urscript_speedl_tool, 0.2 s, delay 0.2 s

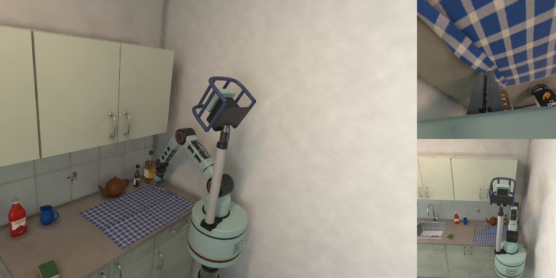R -262 1054 1821, -12 98 14, -76 0 -65, 3. Camera 1982, 4 31 95, 99 -14 0

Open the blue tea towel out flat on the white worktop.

speedl(in_tool([0.010, -0.006, -0.007, 0.02, 0.01, 0.00]), a=5)
rq_move(140)
